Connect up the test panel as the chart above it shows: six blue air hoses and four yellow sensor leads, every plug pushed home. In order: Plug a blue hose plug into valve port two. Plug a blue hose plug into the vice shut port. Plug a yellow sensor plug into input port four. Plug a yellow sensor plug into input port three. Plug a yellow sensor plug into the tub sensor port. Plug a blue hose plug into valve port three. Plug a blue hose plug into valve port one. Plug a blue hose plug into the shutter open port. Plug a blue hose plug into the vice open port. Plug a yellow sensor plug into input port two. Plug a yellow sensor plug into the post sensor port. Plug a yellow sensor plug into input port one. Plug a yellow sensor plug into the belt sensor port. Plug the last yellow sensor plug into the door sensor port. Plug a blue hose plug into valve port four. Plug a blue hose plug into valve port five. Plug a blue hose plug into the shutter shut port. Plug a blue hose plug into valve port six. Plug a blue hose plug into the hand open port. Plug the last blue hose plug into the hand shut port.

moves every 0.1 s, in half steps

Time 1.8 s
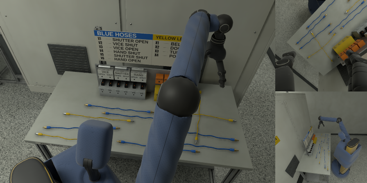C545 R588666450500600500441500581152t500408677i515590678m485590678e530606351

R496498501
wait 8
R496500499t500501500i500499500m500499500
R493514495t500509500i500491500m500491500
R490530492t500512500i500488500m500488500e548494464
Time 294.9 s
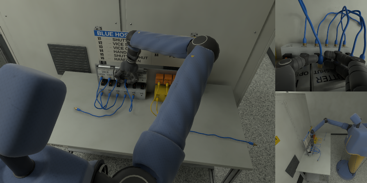C545 R481731505476597503404476511018t500479659i515519660m485520660e563612417

Rt500497500i500503500m500502500
Rt500501500
Rt500502500i500499500
R497496499
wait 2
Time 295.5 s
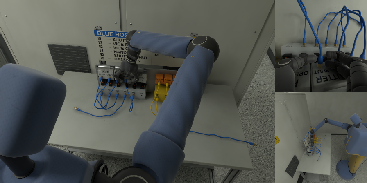C545 R481731505476597503404476511022t500477659i515522660m485522660e563612417

hold
R498498496
R498490496
R498478496
R503468489
R514462479499498498500
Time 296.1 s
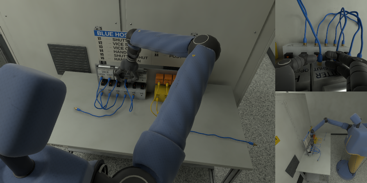C545 R482727505476597503404476511022t500477659i515522660m485522660e564610416

R536466462499488498500
R564478445500476496500e544472467
R586492428499462494500e551466459
R597500418500450491500e548466458
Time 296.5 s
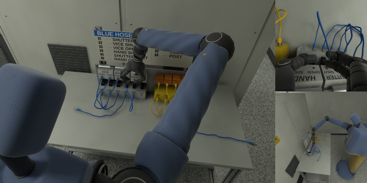C545 R494723494479598500402479495022t500477659i515522660m485522660e574603408

R602502415500442491500e546462455
R600504416501440490500e544468456
R600504416503438489500e555494454
R601504413503438489500e563504448
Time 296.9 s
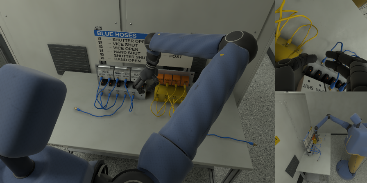C545 R516724476487599495413486453022t500477659i515521660m485522660e587597397

R601506413503438489500e571516441
R601508413503438489500e569514438
R599512414504438491500e567504430
R601516413507438492500e566498421
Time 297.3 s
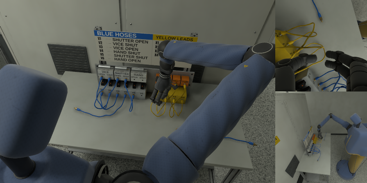C545 R538726458495600495442493419022t500477659i515521660m485522660e602598381

R598524417508444493500e566506416
R593530420506452494500
R582536428503462496500e565538419
R566540441501474497500e560568434
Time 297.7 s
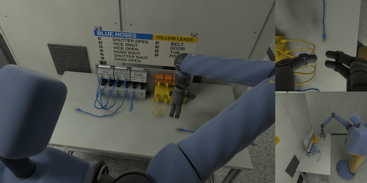C545 R558733441499600499474499403022t500477659i515521660m485522660e617601362

R545552462501486497500e549586453
R521564480e527572483
R506568490e509550504
R498554496e507546505
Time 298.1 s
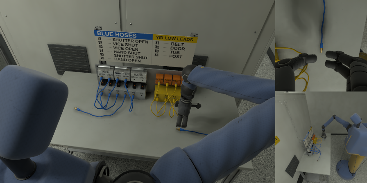C545 R565746436500600499481499402022t500477659i515521660m485522660e623615357

R498536496e509548500
R501516497e507530496
Re504512495
R497496499
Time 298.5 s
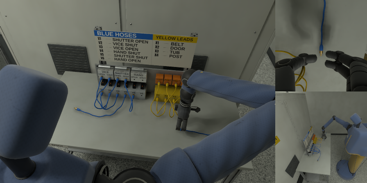C545 R565752436500600499480500402022t500477659i515521660m485522660e624621357

hold
hold
hold
R497498499
hold
